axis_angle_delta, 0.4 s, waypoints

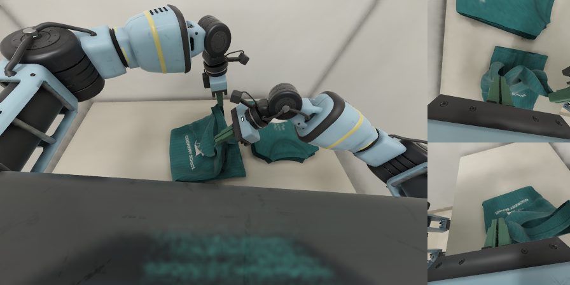R 395 3 992, -10 70 -70, 99 14 1, 2. L 545 8 1011, 2 -12 -99, -99 -14 0, 2. Base. Camera 141 5 1374, 53 4 -85, 7 -100 0

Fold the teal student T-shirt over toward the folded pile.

right position: -1.1 -2.5 -3.5; rotation: -1.00 -0.06 0.00 4.1; gripper: 0.0
left position: 0.0 -2.3 -3.8; rotation: 0.99 0.14 -0.01 2.4; gripper: 0.0
base: 0.0 0.0 0.0
